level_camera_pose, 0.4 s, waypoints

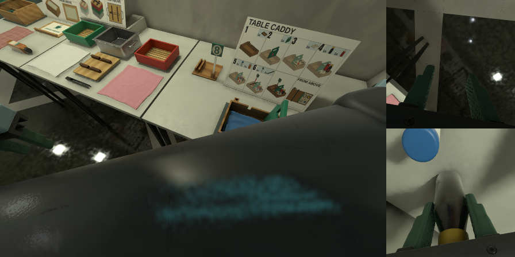R 767 460 358, 20 97 16, -64 0 77, 41. L -385 296 109, 0 100 0, -96 0 -26, 43. Base. Head -15 62. Camera 529, 0 88 47, 100 0 0
R692615339520597516436500577041 L404574277500600500404500474043 B500500500 E500500

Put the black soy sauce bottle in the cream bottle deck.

R691611340520597516436500577031
